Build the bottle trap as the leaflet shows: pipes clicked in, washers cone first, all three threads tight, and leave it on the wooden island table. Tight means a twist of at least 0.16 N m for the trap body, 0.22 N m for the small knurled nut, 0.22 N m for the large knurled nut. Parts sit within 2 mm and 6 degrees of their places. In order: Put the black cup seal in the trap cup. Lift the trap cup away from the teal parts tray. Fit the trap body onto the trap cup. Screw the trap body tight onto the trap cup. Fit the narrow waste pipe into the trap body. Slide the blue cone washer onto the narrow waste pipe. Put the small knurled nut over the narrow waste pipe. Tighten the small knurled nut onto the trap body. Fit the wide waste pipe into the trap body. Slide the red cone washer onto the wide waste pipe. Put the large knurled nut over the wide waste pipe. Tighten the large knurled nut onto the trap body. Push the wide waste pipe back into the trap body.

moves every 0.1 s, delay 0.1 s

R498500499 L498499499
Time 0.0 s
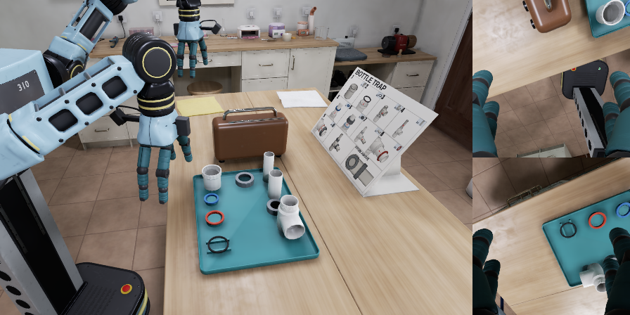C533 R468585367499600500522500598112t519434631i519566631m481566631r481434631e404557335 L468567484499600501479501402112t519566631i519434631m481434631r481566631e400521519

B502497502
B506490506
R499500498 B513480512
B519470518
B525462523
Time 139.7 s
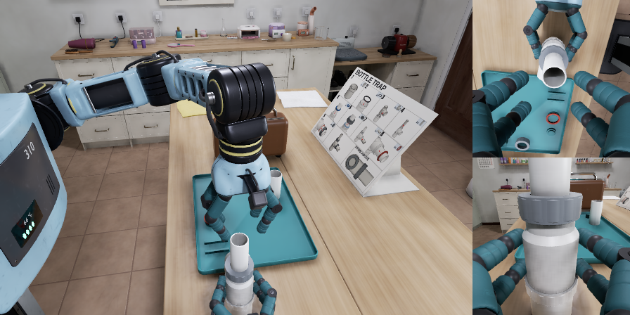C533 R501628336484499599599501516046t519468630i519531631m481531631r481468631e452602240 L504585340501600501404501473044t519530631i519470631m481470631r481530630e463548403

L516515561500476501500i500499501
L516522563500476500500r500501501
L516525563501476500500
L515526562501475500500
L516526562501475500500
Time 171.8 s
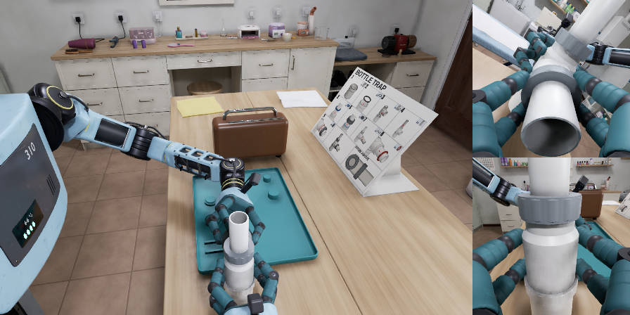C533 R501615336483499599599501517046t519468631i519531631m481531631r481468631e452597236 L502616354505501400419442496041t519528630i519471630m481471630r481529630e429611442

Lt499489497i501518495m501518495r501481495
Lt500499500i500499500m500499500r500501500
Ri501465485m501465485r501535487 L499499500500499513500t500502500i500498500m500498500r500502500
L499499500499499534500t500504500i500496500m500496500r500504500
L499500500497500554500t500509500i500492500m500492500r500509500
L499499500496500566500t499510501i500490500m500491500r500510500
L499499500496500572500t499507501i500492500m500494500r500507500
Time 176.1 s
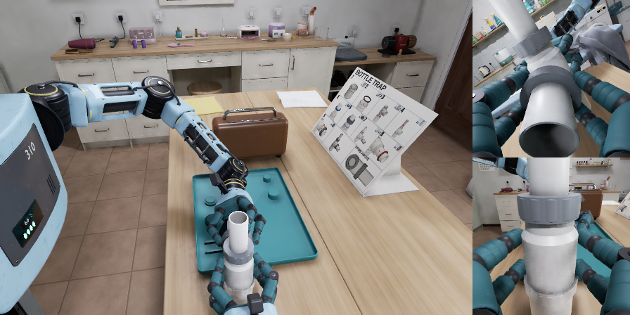C533 R501615337484499599599501516046t519468631i519530630m481530630r481468631e452597236 L502615354507500400426567495041t519528630i519471631m481470631r481529630e443580449

L498500501504500426500
L498500500504500426500
L498499500505500427500
L499499500505500427500
L499500501505500426500
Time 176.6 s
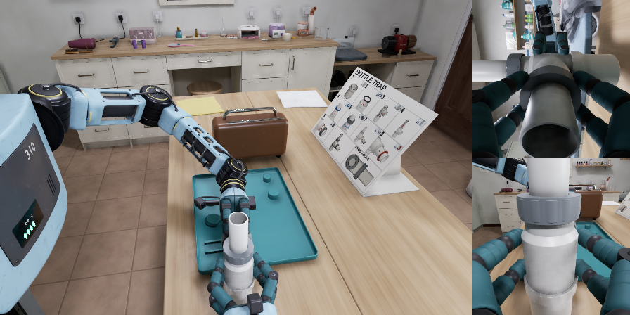C533 R501615337483499599599501517046t519467631i519530630m481530630r481468631e452598236 L501614354507499400510600500041t519528630i519471631m481470631r481529630e440586450

L499500501505500426500e494515499
L499500500505499426500e494514499
L499500500504499427500
L498500500504499427500
L498500500505499426500
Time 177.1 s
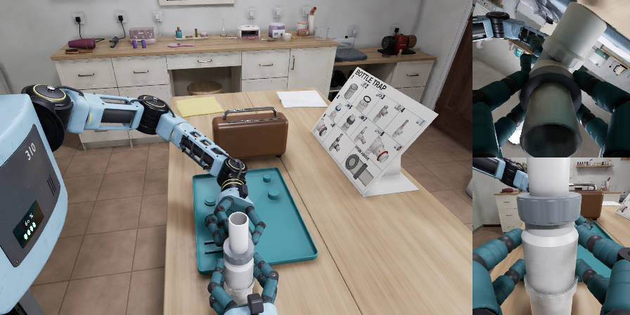C533 R501615337483499599599501517046t519468631i519530630m481530631r481468631e452598236 L500614354505498400591542504041t519528630i519471630m481471631r481529630e437592449

L498500500505499426500
L499499500505499426500
L499499500504499426500
L499500500504499427500e493515494
L499500500504499427500e493514494
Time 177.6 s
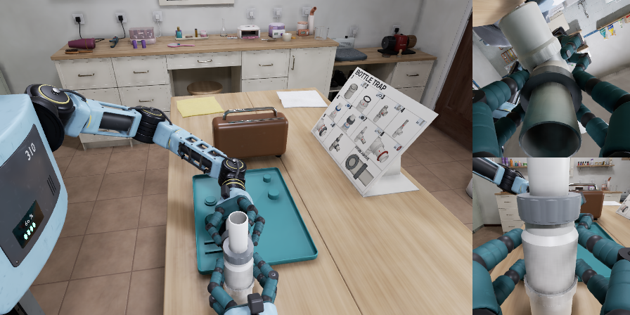C533 R501615337483499598598501517046t519468631i519530630m481530630r481468631e452598236 L500615353504499400582443504041t519528630i519471631m481471630r481529630e434600448

L499500500504499427500e493514493
L499499500504499426500e493516492
L499499500504499426500e492516492
L499499500504499426500e493517491
L498499500504499426500e493516490
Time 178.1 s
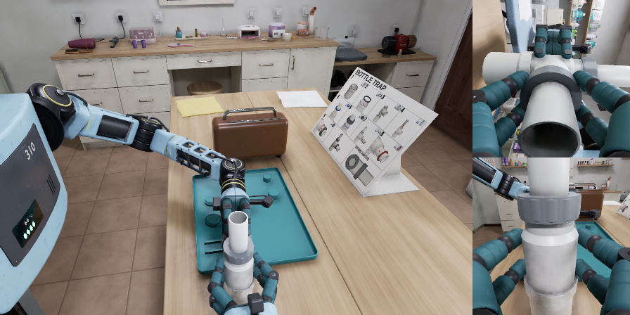C533 R501615337483499599599501517046t519468631i519530630m481530630r481468631e452598236 L501616353504501400483401498041t519528630i519471631m481471630r481529630e431607444

L498500500503500426500e493516489
L498500500503500426500
L499500500503500430500
L499500500502499450500
L499499500501499472500
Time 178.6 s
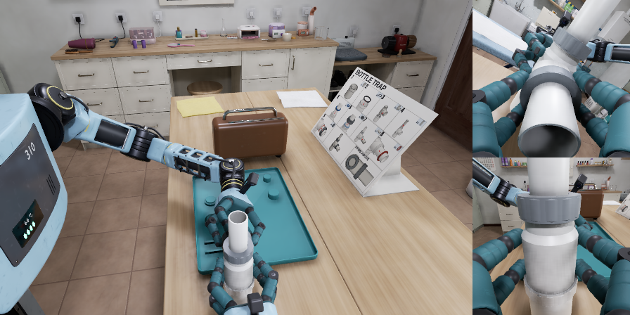C533 R501615337483499599599501517046t519468631i519530630m481530630r481468631e452597236 L502616353505501400411455495041t519528630i519471631m481471630r481529630e428612441

hold
L498499501500500496500i501534486m501535486r501466486
hold
hold
hold
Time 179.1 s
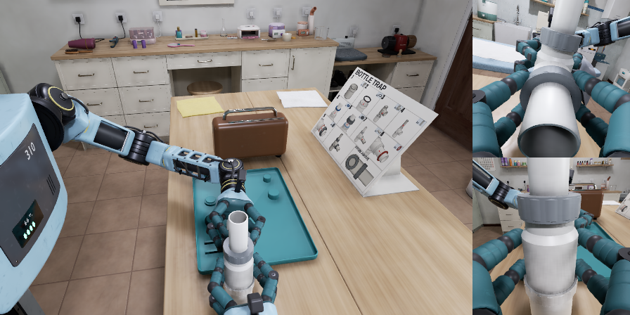C533 R501615337483499599599501517046t519468631i519530630m481530630r481468631e452597236 L502616353506501400403478494041t519528630i519471631m481471630r481529630e428614439

Lt499489497i501518495m501519495r501482495
L499500500500500504500t500501500i500501500m500501500r500501500
L499500500499500523500t500502500i500498500m500498500r500502500
L499500500497500545500t500504500i500496500m500496500r500504500
L499499500496500561500t500509500i500492500m500491500r500509500
L498499501496500569500t499511500i500491500m500491500r500510500e507485511
L498499501496500572500t499507500m500494500r500507500e507483512
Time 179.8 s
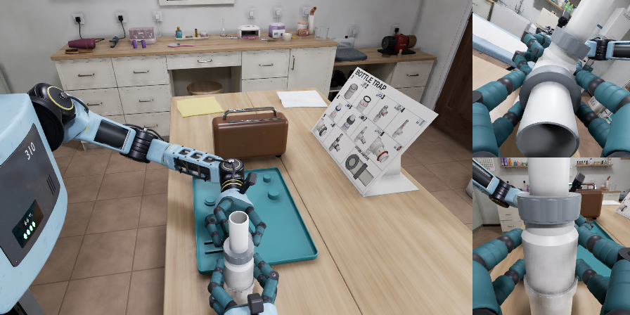C533 R501615336483499599599501517046t519468631i519530630m481530630r481468631e452597236 L502616353505501400418442495051t519533630i519466631m481466631r481533630e429612441

L499499501496500572500t499503500i500497500m500498500r500503500
L499499501496500573500t500500501
L499499500496500573500
L499500501497500573500
L499500500497500573500
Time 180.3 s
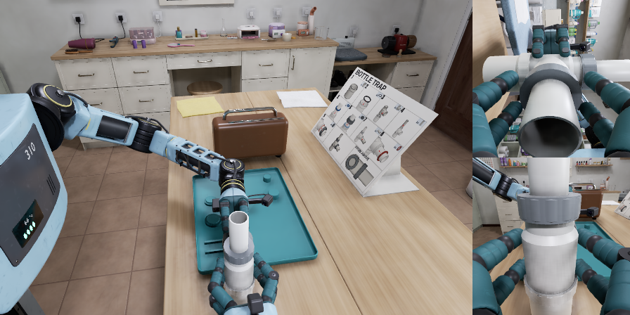C533 R501615337484499599599501516046t519468631i519530630m481530630r481468631e452597236 L500616353505500400517401501064t519540631i519460631m481460631r481540631e432604446

L498499501496500573500e509481507
L499499501496500573500
L499499501496500573500
L499500501496500572500
L499500500496500572500
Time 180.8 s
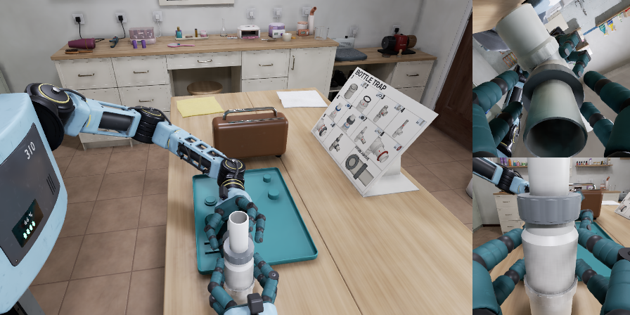C533 R501615337484499599599501516046t519468631i519530630m481530630r481468631e452597236 L500615353505499400593464505064t519540631i519460631m481460631r481540631e435597448

L499500500496500572500
L499499500496501573500
L499499500496501573500e511481502
L499499500496500573500e511481501
L499500500496500573500e510481501
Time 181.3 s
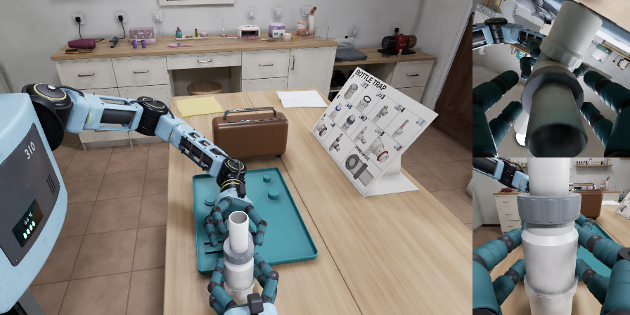C533 R501615337484499599599501516046t519468631i519530630m481530630r481468631e452598236 L500614353506499400579561504064t519540631i519460631m481460631r481540631e438590450

L499499501496500573500
L499499501496500573500
L499499500496500573500
L499500500496500572500
L499500500496500572500
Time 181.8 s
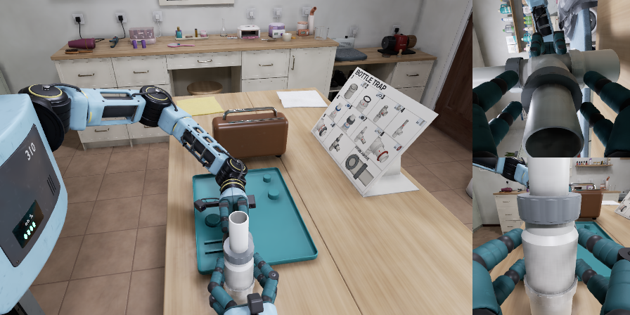C533 R501615337484499599599501516046t519468631i519530630m481530630r481468631e452598236 L501614353507500400498600500064t519540631i519460631m481460631r481540631e441585450

L498500500496500572500
L498499500495500573500e510482495
L498499500496500569500
L499500501497500550500
L499500500498500528500
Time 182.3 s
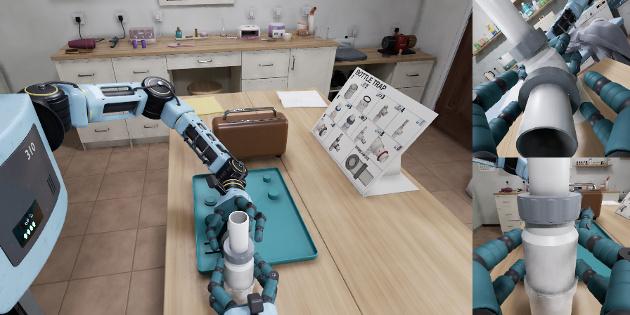C533 R501615337484499599599501516046t519468631i519530630m481530630r481468631e452597236 L502615353507501400410544494064t519540631i519460631m481460631r481540631e445577448

hold
L499499500
hold
hold
Ri501466486m501466487r501536486 Lt500488500i500512501m500512501r500488501
L500499500
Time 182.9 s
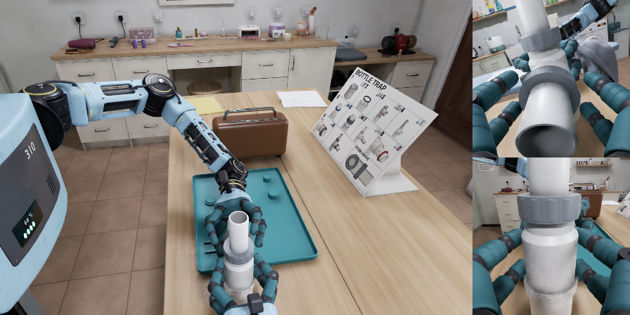C533 R501615337484499599599501516046t519468631i519530630m481530630r481468631e452597236 L502615353507501400404528494063t519539631i519460631m481460631r481540631e445576448

L500499500500500499500t500488500i500512500m500512500r500488500
L500499500501500495500t500499499i500503499m500503499r500497499
L499499500502500476500t500490497i500516496m500517496r500484496
L499499501503500454500t500481494i500530490m500530490r500471490
L499499501503500438500t500476492i500536486m500536486r500464486
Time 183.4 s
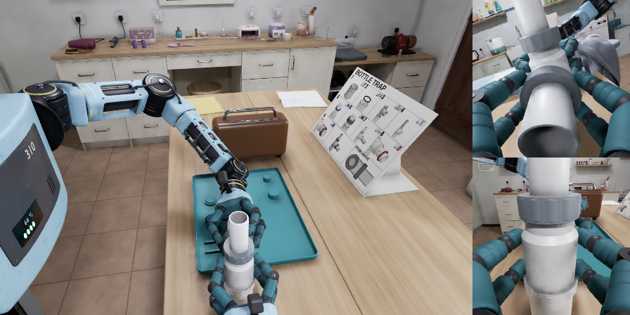C533 R501615337484499599599501516046t519468631i519530630m481530630r481468631e452597236 L502615353507501400407536494045t519530631i519469631m481469631r481531631e445577448

L499499501504500430500
L499499500504500427500m500535486
L499500500504500426500e494515501
L499500500504500426500
L499500500505500427500
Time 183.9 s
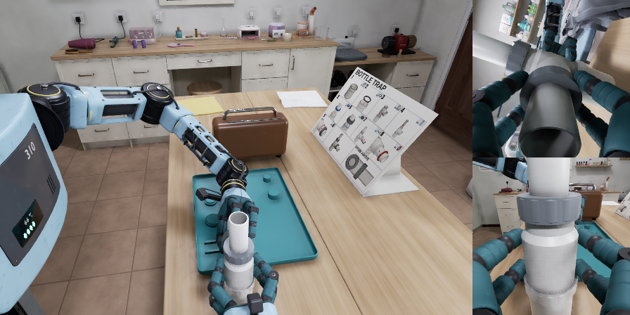C533 R501615337484499599599501516046t519468631i519530630m481530631r481468631e452597236 L502614353507500400474597498041t519528630i519471631m481471631r481529631e442583449

L499499500505500427500
L499499501505500426500
L499500501505500426500
L499500501505499426500
L499500501504499427500
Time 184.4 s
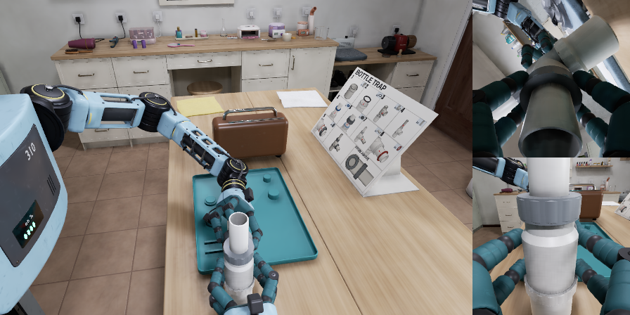C533 R501615337483499599599501517046t519468631i519530630m481530631r481468631e452598236 L501614353505499400570571503041t520528630i519471631m481471631r481529631e439590449

L499500500504499426500e493515497
L499500500504499426500
L499500500505499426500
L499500501505498427500
L499499501504498427500
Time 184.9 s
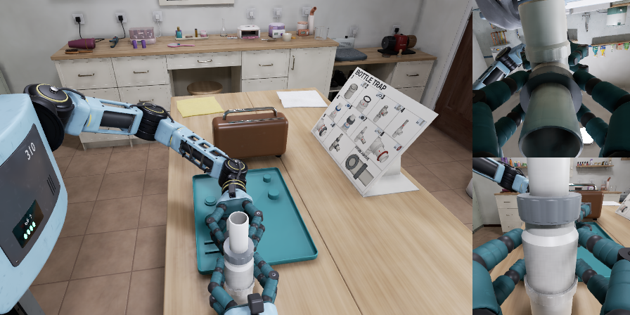C533 R501615337483499599599501517046t519468631i519530630m481530631r481468631e452598236 L500615353504499400597476504041t520528630i519471631m481471631r481529631e436597448

L499499501504499426500
L499499500504499426500
L499500500504499426500e493515493
L499500500503499427500e493515493
L499500500503499427500
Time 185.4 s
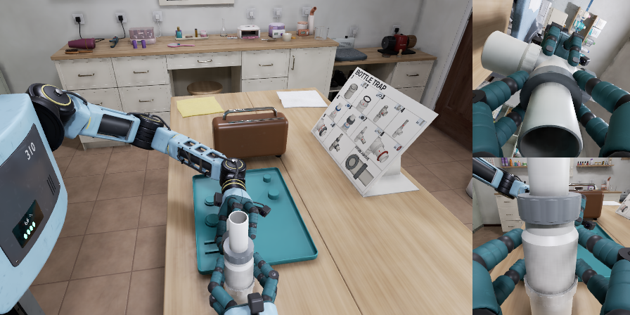C533 R501615337483499599599501517046t519468631i519530630m481530631r481468631e452598236 L500616353504501400529404500041t520528630i519471631m481471631r481529631e432604445

L499499500503499426500
L499499501503499426500
L499499501504499426500
L499499501504499426500
L499499500503499430500e495513489
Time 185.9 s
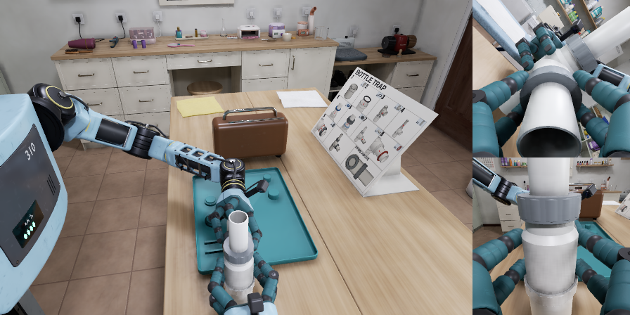C533 R501615337483499599599501517046t519468631i519530630m481530631r481468631e452598236 L502616353505501400432427496041t520528630i519471631m481471631r481529631e430610442

L499500500502500449500
hold
hold
hold
L498499501
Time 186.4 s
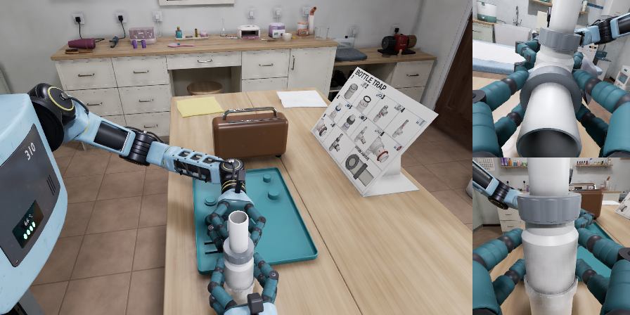C533 R501615337483499599599501517046t519468631i519530630m481530631r481468631e452598236 L502616353506501400402482494041t520528630i519471631m481471631r481529631e428614439

hold
Lt499479493i501534486m501534486r501466486
Lt499489497i501518495m501518495r501482495
Lt500500501i500501500m500501500r500501500
L499499501499500512500t500502500i500498500m500498500r500502500
L499499500498500532500t500504500i500496500m500496500r500504500
L499499500497500551500t500509500i500491500m500491500r500509500
